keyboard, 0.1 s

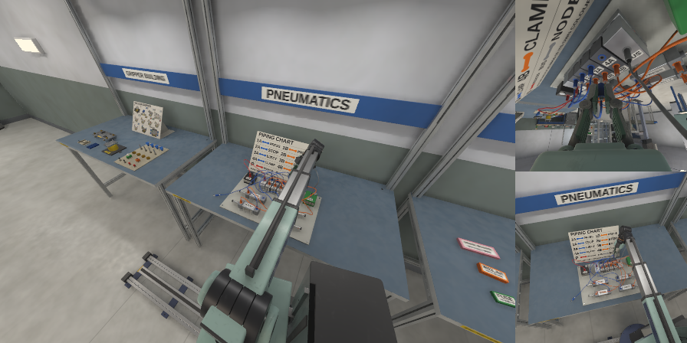R 210 715 804, -54 83 -15, 27 0 -96, 10. Base. Camera 852, 0 65 76, 100 0 0

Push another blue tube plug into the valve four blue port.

> f8 x10
